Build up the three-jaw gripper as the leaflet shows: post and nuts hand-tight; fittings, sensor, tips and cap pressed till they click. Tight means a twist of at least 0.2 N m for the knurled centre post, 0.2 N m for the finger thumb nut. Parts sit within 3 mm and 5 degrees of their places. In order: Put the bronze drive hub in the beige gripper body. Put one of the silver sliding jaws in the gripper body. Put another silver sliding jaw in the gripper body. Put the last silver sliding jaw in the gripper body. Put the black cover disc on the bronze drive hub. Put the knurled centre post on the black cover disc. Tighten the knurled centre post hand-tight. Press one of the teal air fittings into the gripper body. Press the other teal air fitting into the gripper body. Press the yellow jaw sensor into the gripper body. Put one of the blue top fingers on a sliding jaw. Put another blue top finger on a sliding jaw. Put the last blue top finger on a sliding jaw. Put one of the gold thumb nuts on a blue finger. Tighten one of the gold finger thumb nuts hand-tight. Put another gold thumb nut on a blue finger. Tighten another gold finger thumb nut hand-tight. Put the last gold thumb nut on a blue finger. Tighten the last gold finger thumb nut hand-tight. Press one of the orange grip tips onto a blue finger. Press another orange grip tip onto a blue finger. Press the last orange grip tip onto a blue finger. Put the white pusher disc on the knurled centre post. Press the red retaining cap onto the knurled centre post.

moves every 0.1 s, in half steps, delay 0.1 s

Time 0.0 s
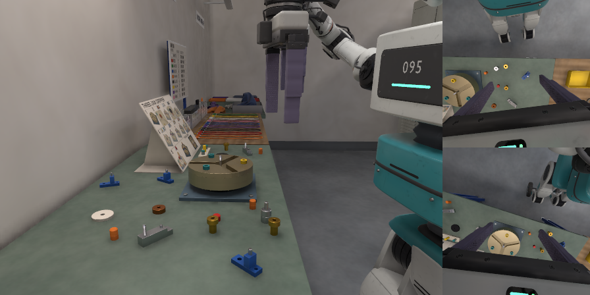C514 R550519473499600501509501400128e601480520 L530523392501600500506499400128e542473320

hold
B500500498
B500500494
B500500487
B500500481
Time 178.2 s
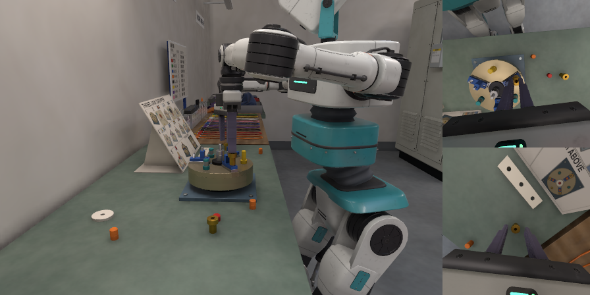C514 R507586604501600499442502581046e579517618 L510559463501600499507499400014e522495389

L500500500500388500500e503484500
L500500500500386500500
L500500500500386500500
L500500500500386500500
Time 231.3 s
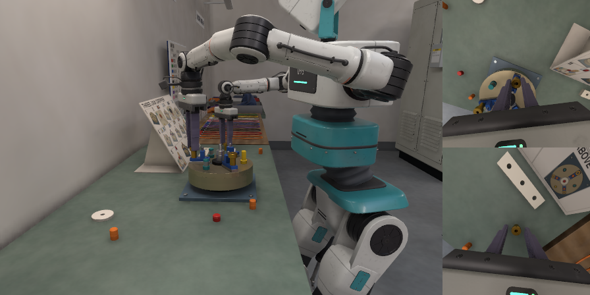C514 R507589603502600499442502582046e580516618 L475562483498600500459499591026e517485421

hold
R500500500500500500471
hold
R500498500 L499496498
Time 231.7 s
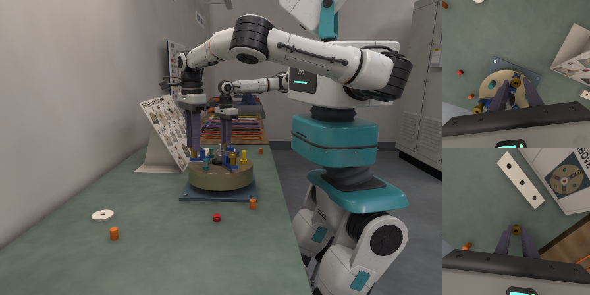C514 R507589603502600499442502582026e580516618 L475562483498600500459499591040e517485421

R500488497500496500500 L499486498
R501478486500490500500 L496478498
R502470462500482500500 L488480492500502500500
R503466432500472500500 L476488481498506501500
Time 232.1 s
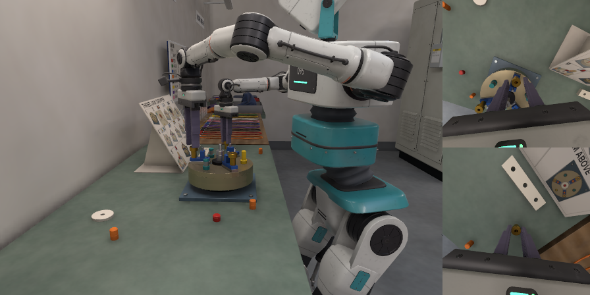C514 R507586601501600499438502578026e580516618 L474559483498600500459499591040e517484421

R504462402500466500500 L454502461498510504500
R507458384499464498500 L434514440498510504500
R508456376499464498500 L421524422498510504500
R506458374499466498500 L421530412500512506500
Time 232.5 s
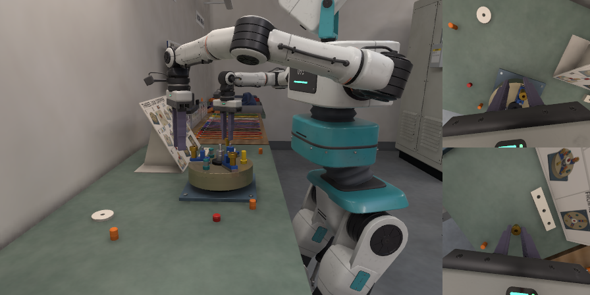C514 R508577580502600500420501560026e573512619 L463560473496600499465500594040e516486419

R506458377497466500500 L426534406498512507500
R506458377497466500500e404440473 L433534402498512507500
R506460377497466500500e396424457 L439536397498512507500
R506460377499466498500 L445536395498512507500
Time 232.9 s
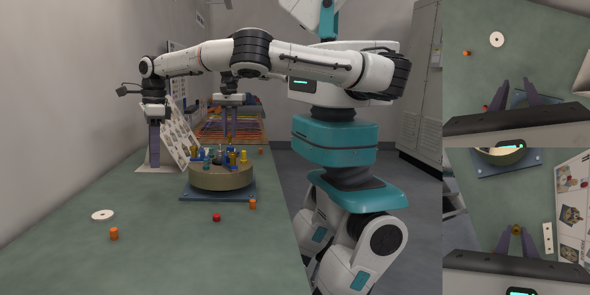C514 R509568553501600501407501537026e553501615 L447567453492600499474499597040e515493413

R509462374499466498500 L455536391500512506500
R508462373497466500500 L464536389500512506500
R507464371497464500500e411434400 L470536387498512507500
R505466376497464500500 L477534392498510507500
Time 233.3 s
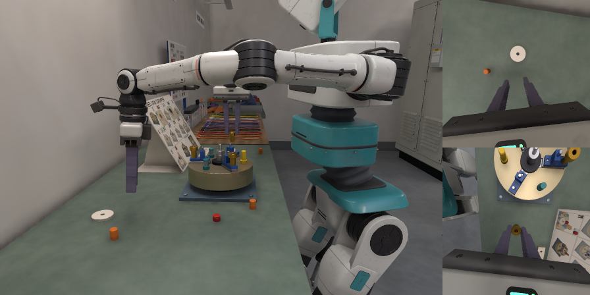C514 R510560526502600502401501512026e530484600 L438575429488599499483499599040e516499404

R505470388497466500500 L487532401498510504500
R504480408497468500500 L496528417498510504500
R501494439497474500500 L498522442498508504500
R500504466497484500500 L500518463498506504500
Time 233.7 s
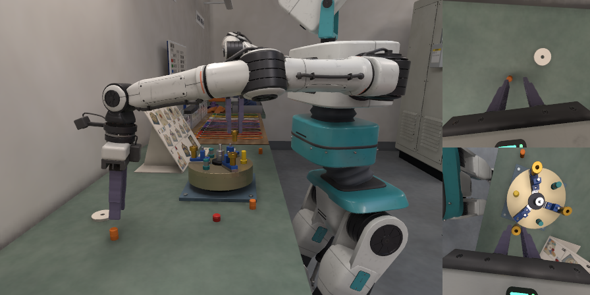C514 R511555503502600502401502485026e514475576 L435582408485599499491499600040e519504393

R500512487497492500500 L500516484
R499514496 L502514496
R497512500 L500510500
R497506500 L500506500
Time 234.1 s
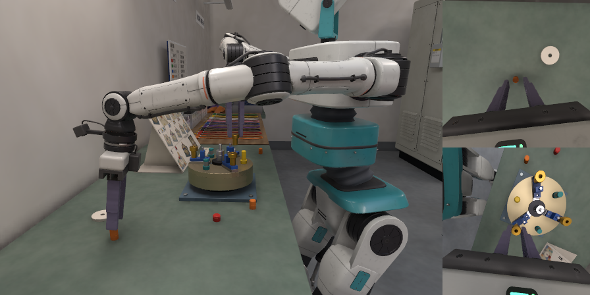C514 R511558501502600501402502481026e513476575 L435585406484599499493500600040e520505391

hold
R500500500
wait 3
R500500500 L500500500
L499506498
R500502497 L496510498
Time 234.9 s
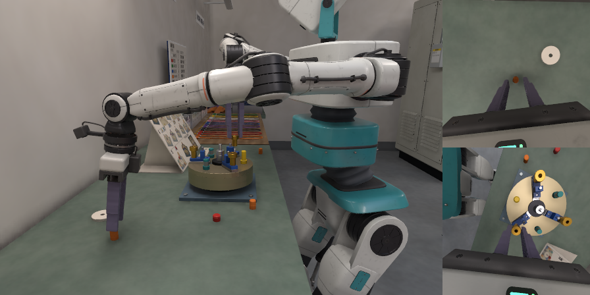C514 R511559501502600501402502481026e512476574 L435586406484599499493500600040e520506391

R500506497 L494510500
R500508500 L496510498
R501510502e502496499 L499512498
R500510500 L500510500
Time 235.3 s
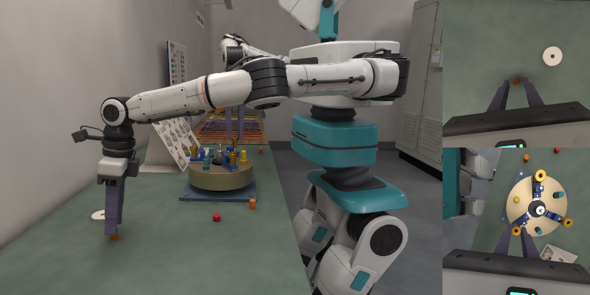C514 R511560501502600501402502481026e512477574 L434588405484599499492500600040e519507393

R502510499 L500510500
R500510500 L500510500
R500510500 L500510500
R500510500 L500508500
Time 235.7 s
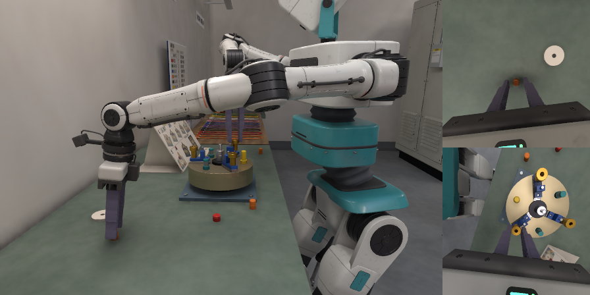C514 R511562501502600501402502481026e512477574 L434590405484599499493500600040e519509393

L500506500
R500500500 L500500500
hold
hold
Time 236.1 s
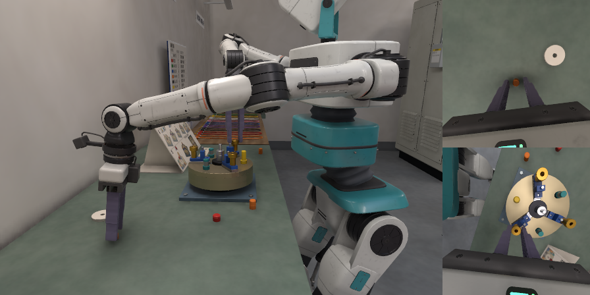C514 R511562501502600501402502481026e511477573 L434591405484599499493500600040e519509393

hold
hold
hold
R500500500500542500500
R500500500500586500500
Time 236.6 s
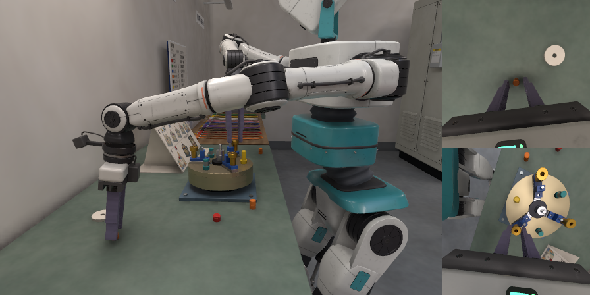C514 R511562501502600501401502485026e511477573 L434591405484599499493500600040e519509393

R500500500500600500500e509478495
R500500500500600500500
R500500500500602500500
R500500500500602500500
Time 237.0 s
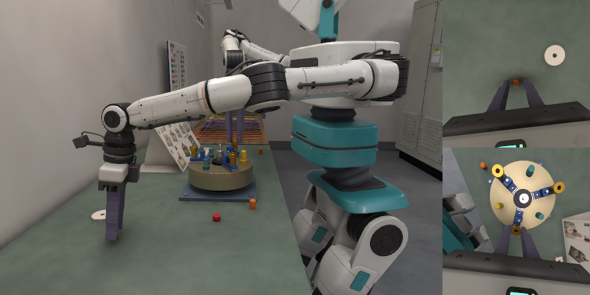C514 R512563501502600500418502557026e513473573 L434591405484599499493500600040e519509393

R500500500500602500500e509474492
R500500500500594500500
R500500500500558500500
R500500500500520500500
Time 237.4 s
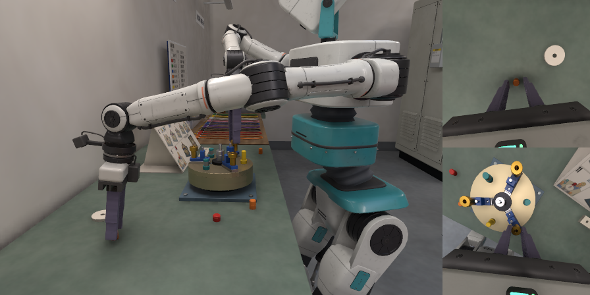C514 R512563501501600499476502597026e515468571 L434591405484599499492500600040e519509393

hold
hold
R500502500500502500515
R500502500500502500507
hold
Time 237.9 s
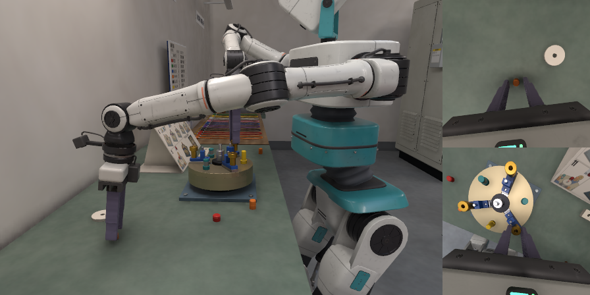C514 R512563501501600499478502598026e515468571 L434591405484599499493500600040e519509393

hold
hold
R500500500
hold
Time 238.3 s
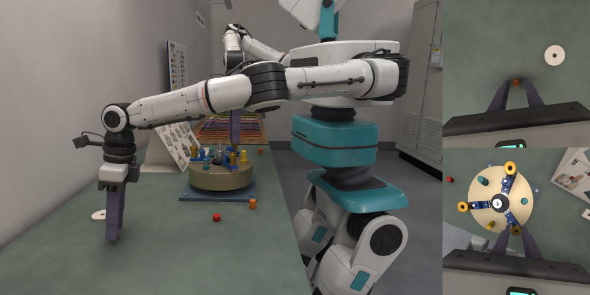C514 R512563501501600499478502598033e515468571 L434591405484599499493500600040e519509393

hold
R500498500
R500494500
R500490500
R500486500
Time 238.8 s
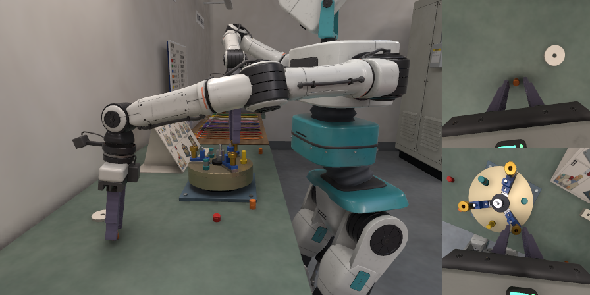C514 R513562501501600499478502598033e515468571 L434591405484599499493500600040e519509393

R500488500
hold
hold
hold
R500500500500452500481
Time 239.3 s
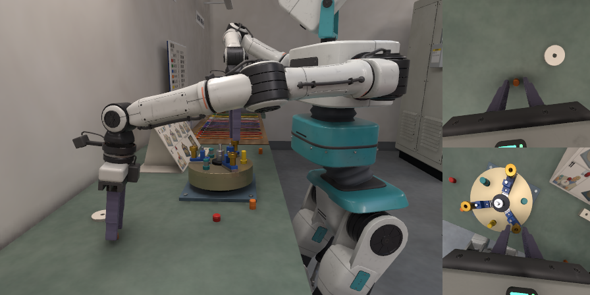C514 R512560501501600499478502598033e516467572 L434591405484599499493500600040e519509393

R500500500500402500500e491520505
R500500500500386500500
R500500500500386500500
R500500500500386500500
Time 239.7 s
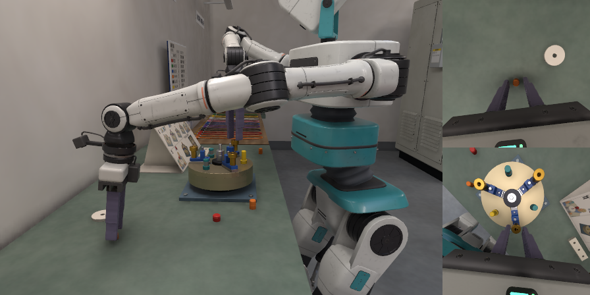C514 R512560501502600500422501562023e513473573 L434591405484599499493500600040e519509393

R500500500500384500500e493520504
R500500500500384500500
R500500500500386500500
R500500500500386500500e493520504
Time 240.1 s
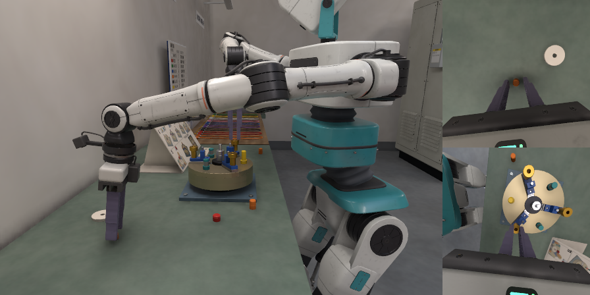C514 R511560501501600501402501480014e512478574 L434591405484599499493500600040e519509393

R501500502500386500500
R500500500500386500500
R500500500500384500500e494516500
R500500500500384500500
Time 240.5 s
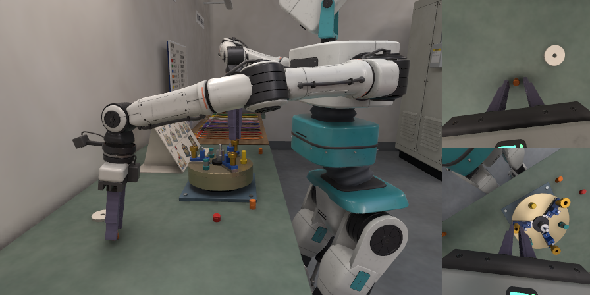C514 R510560500500600501451501413014e510482575 L434591405484599499493500600040e519509393

R500500500501386502500
R500502500501386502500e494516500
R500500500500384500500
R500500500502384499500
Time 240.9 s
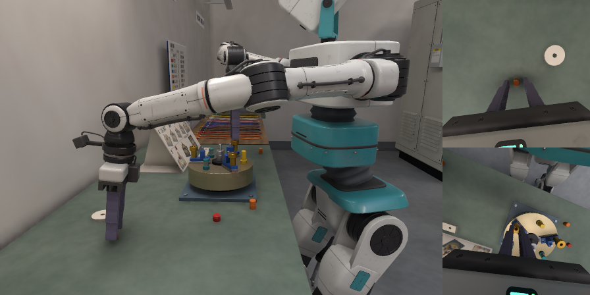C514 R510560499499600501525501403014e509485575 L434591405484599499493500600040e519509393

R500500500500386500500e496514498
R500500500500386500500
R500502500500394500500
R500512500500434500500
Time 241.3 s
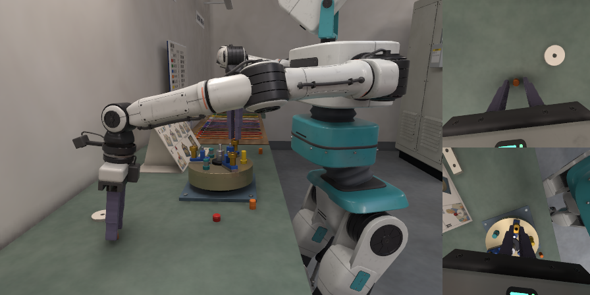C514 R511560499499600500590501456014e508489575 L434591405484599499493500600040e519509393

R500518500501484502500
R500514500501542502500e500494500
R500514500500588500500e503488500
R500514500499610498500e503490500
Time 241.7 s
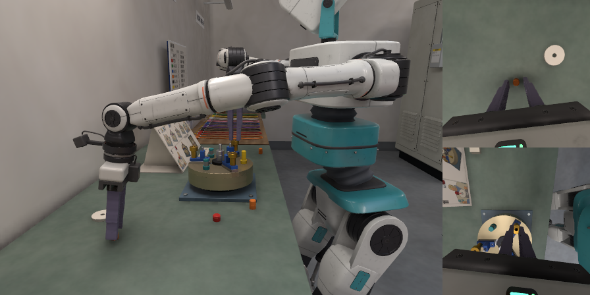C514 R511561499498600500596502471014e508490575 L435591405484599499493500600040e519509393

R500514500499614498500e503492500
R500514500500614500500e502492499
R500514500500614500500e502492499
R500516500500614500500e502490499
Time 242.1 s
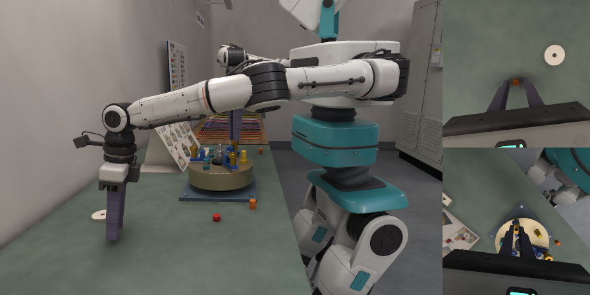C514 R510561499498600501545502410014e509487575 L435591405484599499493500600040e519509393

R500516500499614498500e503490497
R500516500499614498500e503490497
R500516500500614500500e502490496
R500516500500614500500e502490496
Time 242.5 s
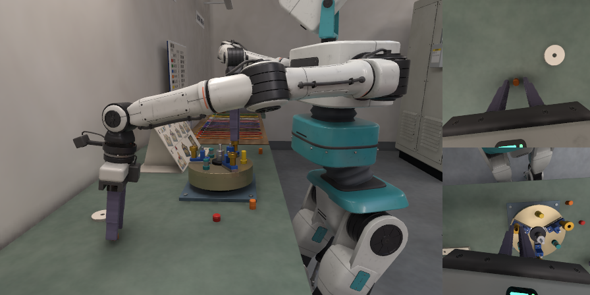C514 R510561500500600502463501407014e510483575 L435591405484599499493500600040e519509393

R500516500500614500500e503488497
R499516498500614500500e503486497
R499516498500614500500e503484495
R500516500500614500500
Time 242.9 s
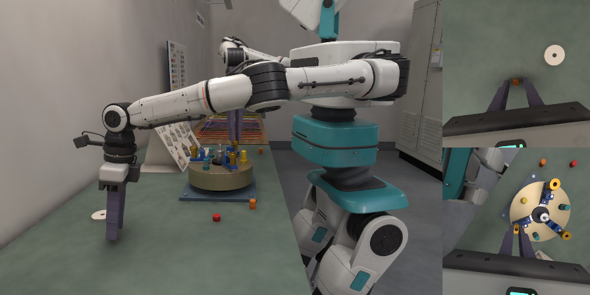C514 R511561501501600501403501476014e511478574 L435591405484599499493500600040e519509393

R500516500500614500500
R500516500500614500500
R499516498500614500500e505482493
R499516498500614500500e506478492
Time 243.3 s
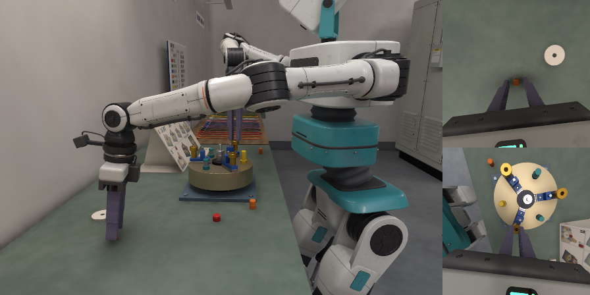C514 R512561501502600500412501547014e512476573 L435591405484599499493500600040e519509393

R500516500500614500500e506480492
R500516500500614500500e505482490
R500516500500614500500e505480490
R500516500500614500500e507480489
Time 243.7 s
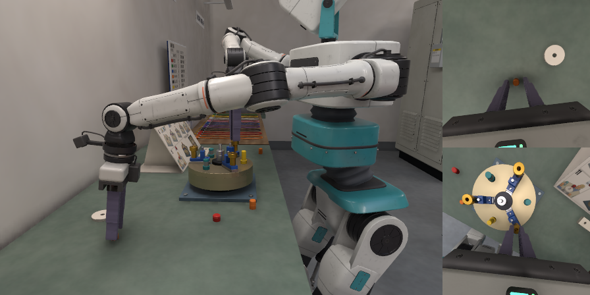C514 R513561501501600499476501597014e514471572 L435591405484599499493500600040e519509393

R500516500500614500500e508480488
R498516501500614500500e510478487
R498516501500614500500e508476485
R500516500500614500500e510474484
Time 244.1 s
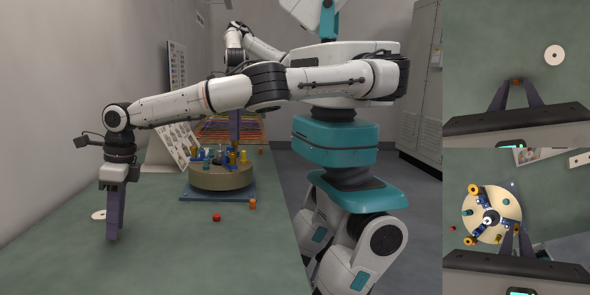C514 R513561499499600498565502576014e517464569 L435591405484599499493500600040e519509393

R500514500500606500500e511474483
R500506500500568500500
R500496500500526500500
R501494502
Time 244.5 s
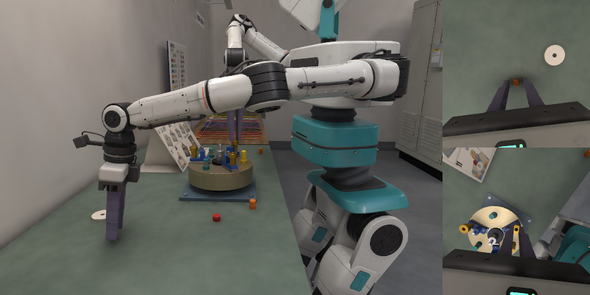C514 R512561499499600499596502527014e519460568 L435591405484599499493500600040e519509393

hold
R500500500
hold
hold
hold
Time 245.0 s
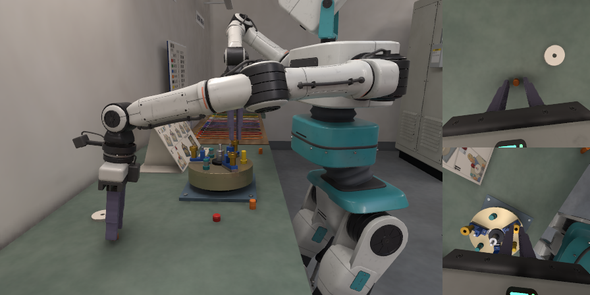C514 R512560499499600499597502525014e520460568 L434591405484599499493500600040e519509393

R500500500500454500500
R500500500500408500500
R498500501500392500500
R500500500500390500500
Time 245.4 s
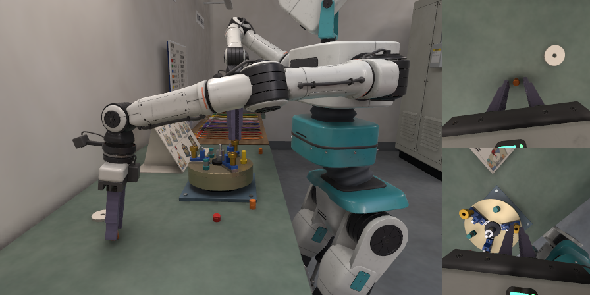C514 R513560499499600498570502572014e517464570 L434591405484599499493500600040e519509393

R500500500500388500500e488524510
R500502500500390500500
R500502500500390500500
R500500500500390500500
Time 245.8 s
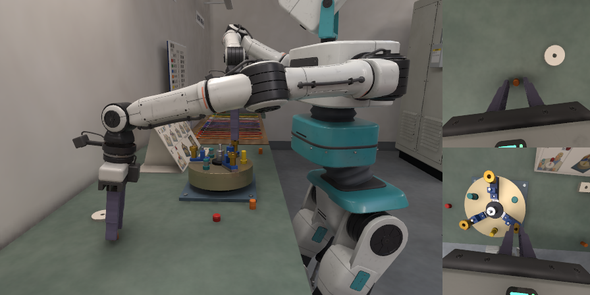C514 R513560500501600499504501600014e515469572 L434591405484599499492500600040e519509393

R499500498500390500500e491520505
R500500500500390500500
R500500500500388500500
R500502500500390500500
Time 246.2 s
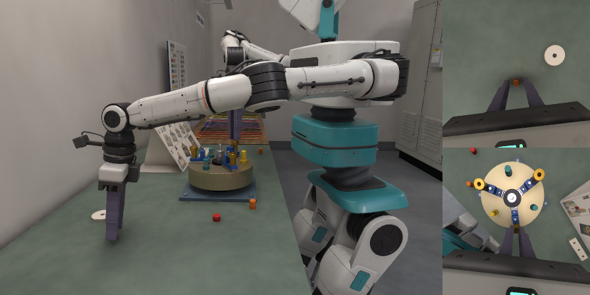C514 R512560501501600500429501570014e513474573 L434591405484599499493500600040e519509393

R500502500500390500500e494518502
R500500500500390500500
R500500500500390500500
R500500500500390500500e493518501
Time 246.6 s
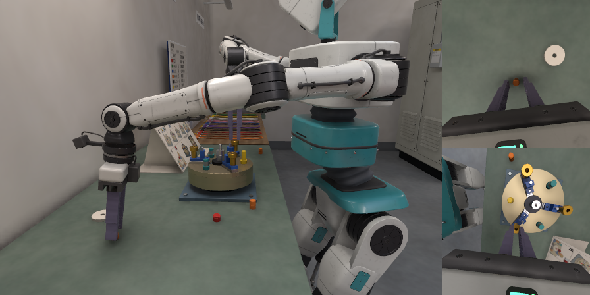C514 R511560501501600501400501494014e511479574 L434591405484599499493500600040e519509393

R500502500500388500500
R500500500500388500500
R500500500500390500500e496514498
R500500500500390500500
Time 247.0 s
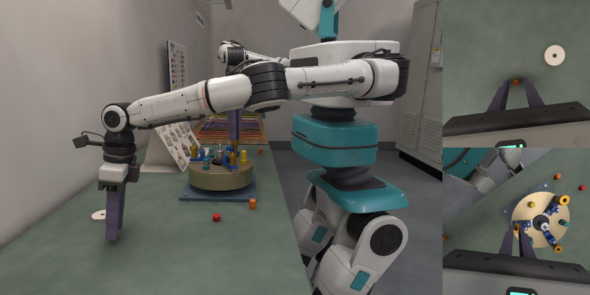C514 R510560501500600501437501422014e510483575 L434591405484599499493500600040e519509393

R500500500500390500500
R500500500501390502500
R499500498501390502500e495512497
R500500500502390499500
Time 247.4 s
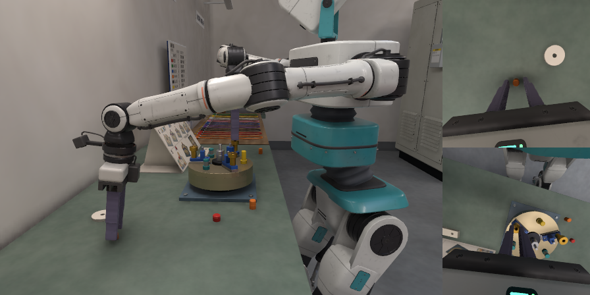C514 R510560499499600501515501401014e509487575 L434591405484599499493500600040e519509393

R500500500502390499500
R500502500500390500500e497512500
R500500500500388500500
R500502500500396500500
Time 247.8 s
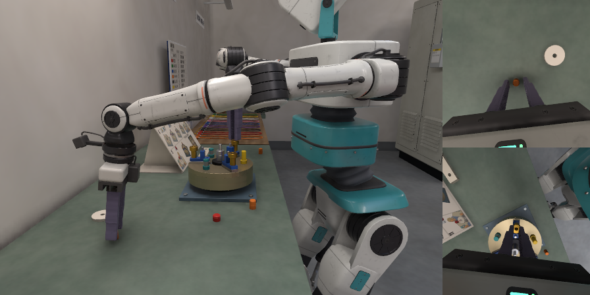C514 R511560499498600500584501445014e508490575 L434591405484599499493500600040e519509393

R500510500500436500500
R501518502500486500500
R501514502500544500500e502496499
R501516502500588500500e503490500
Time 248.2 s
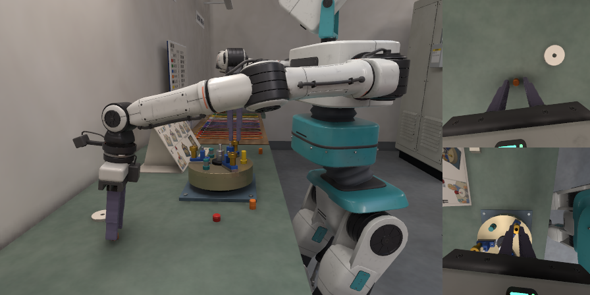C514 R511561499498600499597502475014e507493575 L435591405484599499493500600040e519509393

R501516502500608500500e502494499
R500516500500612500500e500494497
R500516500500614497500e502492499
R500516500499614498500e503492500
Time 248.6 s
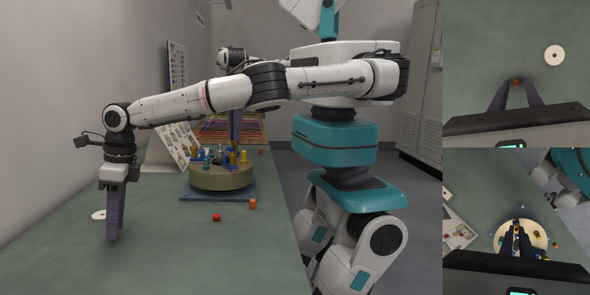C514 R510561499498600501551502414014e508490575 L435591405484599499493500600040e519509393

R500516500500614500500e502492499
R500516500500614500500e500494497
R500516500499612498500e503492500
R500516500499612498500
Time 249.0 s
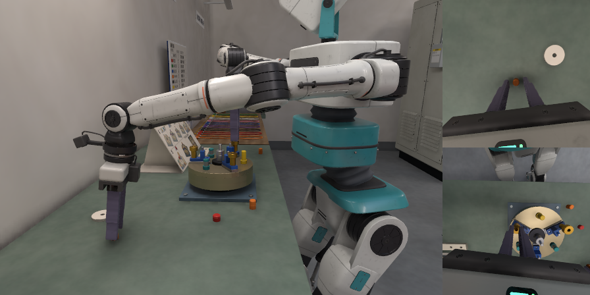C514 R510561500499600502470502405014e509487575 L435591405484599499493500600040e519509393

R502516499500614500500
R500516500500614500500
R499516498500612500500e502488499
R499516498500612500500e503482497
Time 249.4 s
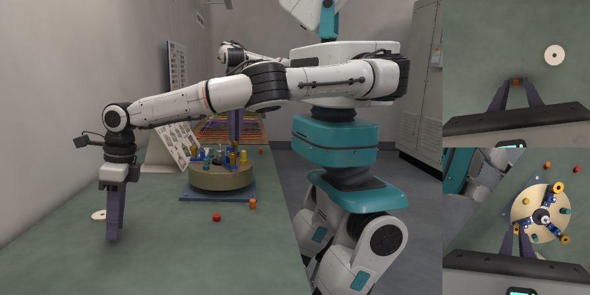C514 R511561501501600501405501467014e510483574 L435591405484599499493500600040e519509393

R499516498500614500500e503486497
R499516498500614500500e503488497
R499516498500614500500e503488497
R497516500500614500500e503486497
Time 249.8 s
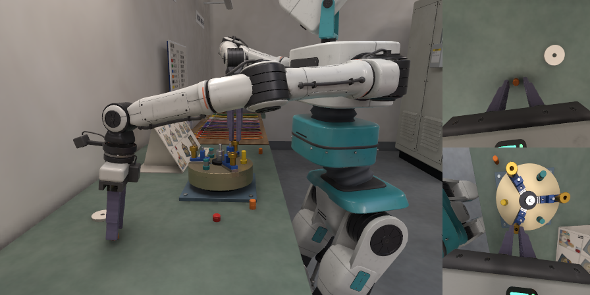C514 R512561501502600500408501539014e511480574 L435591405484599499493500600040e519509393

R497516500500612500500e503486495
R497516500500612500500e503484495
R497516500500614500500
R499516498500614500500
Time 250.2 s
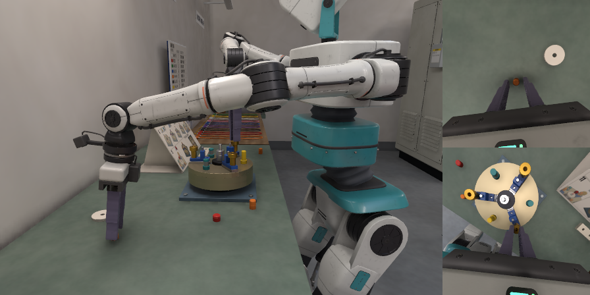C514 R513561501501600499477502597014e512475573 L435591405483599499492500600040e519509393

R498516501500614500500
R498516501500614500500e508480491
R498516501500612500500e508476488
R498516501500612500500e508478488
